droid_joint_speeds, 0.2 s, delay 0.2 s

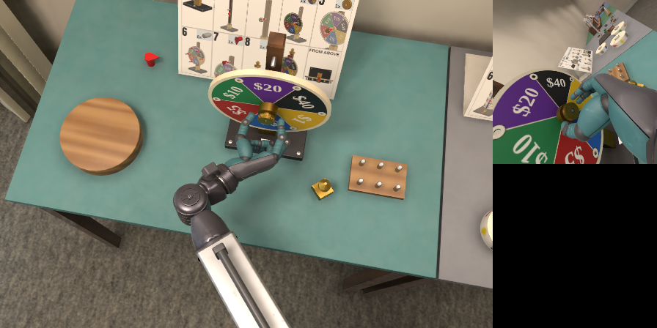R joints -25 80 193 93 77 17, 811 114 229, 96 -28 1, -28 -95 -17, 48, tips 16 15 122, 24 78 123, 6 78 123, -8 30 74, -18 32 67. Torso joints 703. Base. Camera 422 194 1131, 32 -3 -95, -11 -99 0

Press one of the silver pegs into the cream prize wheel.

[0.00, 0.06, -0.122, 0.23, -0.22, -0.62, 0.73, 0.002, 0.029, 0.000, 0.000, 0.000, 0.000, 0.001, -0.006, 0.000, 0.000, 0.000, 0.000, 0.000, 0.000, 0.000, 0.000, 0.000, 0.000, 0.00]
